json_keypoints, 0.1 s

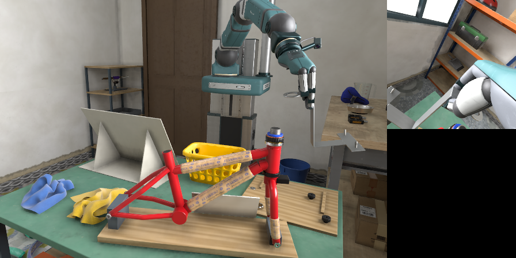R 736 420 1127, 5 26 -97, 96 25 11, 0, tips 16 41 123, 17 50 124, 7 45 62. Base. Camera 1446 431 1234, -89 -39 -26, -40 91 2
{"arm": {"points": [730.2, 388.7, 1243.0, 726.3, 417.0, 1126.1, 745.5, 422.0, 1128.3], "thumb": [15.9, 41.0, 122.7], "index": [17.1, 50.1, 124.2], "middle": [6.6, 45.4, 61.7]}, "base": [0.0, 0.0, 0.000]}

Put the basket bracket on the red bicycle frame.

{"arm": {"points": [731.3, 362.9, 1199.8, 737.7, 393.2, 1083.5, 756.7, 398.0, 1087.5], "thumb": [21.4, 62.5, 112.9], "index": [20.5, 30.3, 113.8], "middle": [6.5, 44.8, 63.0]}}
